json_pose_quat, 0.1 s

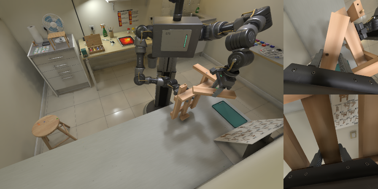R 480 115 251, 83 56 2, -56 83 0, 48. L 608 171 464, -2 -16 -99, -99 13 0, 47. Base. Camera 1135 -186 975, -69 -6 -73, -7 100 -2
{"right": {"position": [0.480, 0.115, 0.251], "rotation": [0.682, -0.205, 0.671, 0.208], "gripper": 0.048}, "left": {"position": [0.608, 0.171, 0.464], "rotation": [0.062, 0.656, -0.750, 0.052], "gripper": 0.047}, "base": [0.000, 0.000, 0.000]}

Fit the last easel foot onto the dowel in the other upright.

{"right": {"position": [0.480, 0.115, 0.246], "rotation": [0.677, -0.207, 0.675, 0.206], "gripper": 0.038}, "left": {"position": [0.596, 0.120, 0.502], "rotation": [0.069, 0.532, -0.843, 0.042], "gripper": 0.038}}
